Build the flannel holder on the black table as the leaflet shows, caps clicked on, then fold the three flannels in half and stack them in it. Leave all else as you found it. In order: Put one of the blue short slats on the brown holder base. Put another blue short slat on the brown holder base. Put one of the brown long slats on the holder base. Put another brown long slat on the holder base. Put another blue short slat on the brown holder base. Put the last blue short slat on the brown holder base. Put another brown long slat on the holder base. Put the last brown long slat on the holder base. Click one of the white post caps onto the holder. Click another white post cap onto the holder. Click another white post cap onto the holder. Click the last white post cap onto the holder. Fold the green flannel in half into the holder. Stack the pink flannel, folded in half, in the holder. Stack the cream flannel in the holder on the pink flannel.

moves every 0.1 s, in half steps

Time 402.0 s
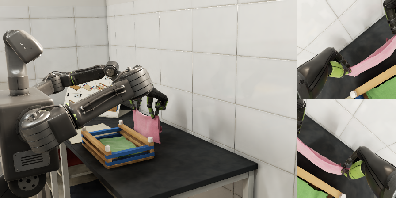C512 R509592605497600506584499554000t515532625i517548625m506545563r490543556l478542551e491541510 L485593646504600494407501462000t514463626i516446626m507455563r490457556l478458551e386561648

hold
hold
hold
hold
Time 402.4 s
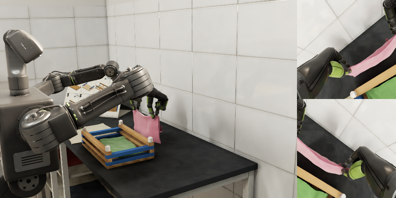C512 R509592605497600506584499554000t515532625i517548625m506545563r490543556l478542551e491541510 L486593646504600494408501462000t514463626i516446626m507455563r490457556l478458551e386561648

R500498496 L500496496
R501498494
hold
hold
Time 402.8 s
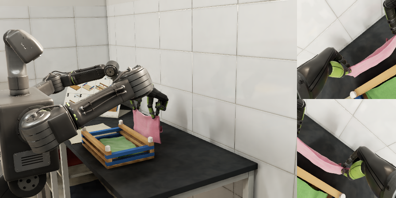C512 R509592604497600506584499554000t515532625i517548625m506545563r490543556l478542551e491541510 L486593646504600494408501462000t514463626i516446626m507455563r490457556l478458551e387561648

hold
hold
hold
hold
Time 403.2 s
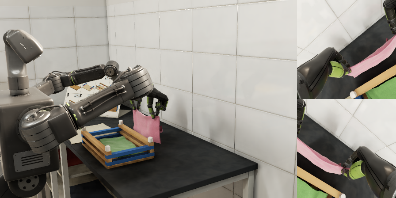C512 R509592604497600506584499554000t515532625i517548625m506545563r490543556l478542551e491541510 L486593646504600494408501462000t514463626i516446626m507455563r490457556l478458551e387561648

hold
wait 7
R496498495 L498498496
R483502490 L486502492
R473504483 L476506486
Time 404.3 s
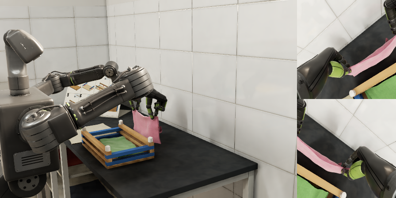C512 R507593603497600506584499554000t515532625i517548625m506545563r490543556l478542551e492541509 L484594645504600494408501462000t514463626i516446626m507455563r490457556l478458551e386561648

R466506479 L469506481
R464506478 L466506479
R464508478 L464506478
R464508478499500502500 L464506478499500502500
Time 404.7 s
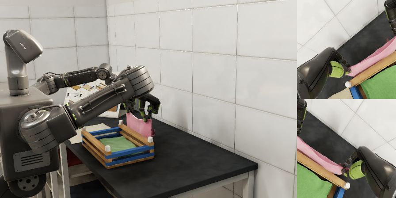C512 R499595599497600507584499554000t515532625i517548625m506545563r490543556l478542551e492539506 L477595641504600494408502462000t514463626i516446626m507455563r490457556l478458551e379562649

R462506477498500503500 L461504479498500503500
R462504477497500505500 L461504479497500505500e471494501
R461506476497500505500 L461504476497500505500
R461506476497500505500 L461504476499500506500
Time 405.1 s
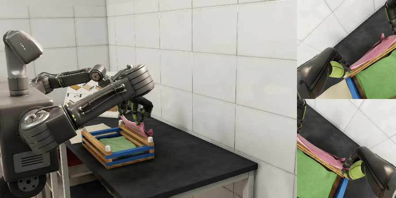C512 R491597594494600505584502554000t515532625i517548625m506545563r490543556l478542551e493538504 L468597636501600492408498462000t514463626i516446626m507455563r490457556l478458551e373562649

R462504477498500508500e499490495 L462504477499500506500
R462506477496500507500 L464508478496500507500
R464512478495500509500 L464512478495500509500
R466518479494500510500 L466518479496500511500
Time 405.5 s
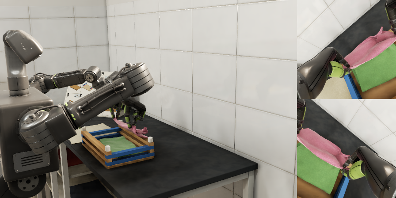C512 R483599590488599501584509554000t515531625i517548625m506545563r490543556l478542551e493537503 L460600632495599490408492462000t514463626i516446626m507455563r490457556l478458551e368562649

R469522481496500511500 L470522480496500511500
R473524483497500510500 L474526482495500509500
R475530483495500509500 L474528485495500509500
R479532485496500507500 L478530487497500510500
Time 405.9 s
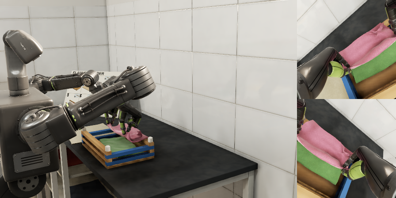C512 R477606586482598498583517553000t515531625i517548625m506545563r490543556l478542551e494539503 L454606628489598486409484462000t514464626i516447626m507455563r490457556l478458551e365564649

R479532488498500508500 L479532488498500508500
R482532487499500506500 L481532489497500505500
R484530488497500505500 L481530489497500505500
R483530490497500505500 L482530487
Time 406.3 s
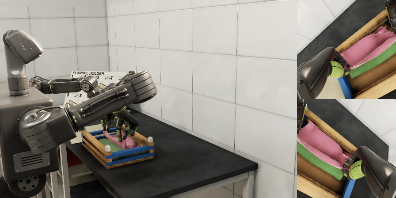C512 R473613584477597496582521553000t515531625i517548625m506545563r490543556l478542551e495543504 L450613626484597484410479462000t514464626i516447626m507455563r490457556l478458551e363566649

R481526489497500505500 L484526488498502503500
R481524489498500503500 L481524489497500505500
R479522488498500503500 L481520489499500506500
R479518488500500504500 L479516488500500504500
